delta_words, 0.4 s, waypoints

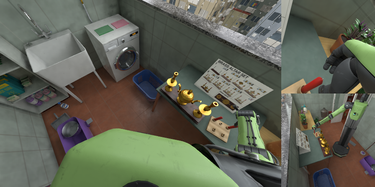R 725 713 119, 11 99 -14, 99 -12 -10, 35, tips 15 22 124, 24 71 125, 6 72 125, -10 40 66. Base. Camera 888, 0 88 48, 100 0 0

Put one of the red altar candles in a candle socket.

R down 41 ccw 15 close 1t500500499i499500500m500500501r500500501
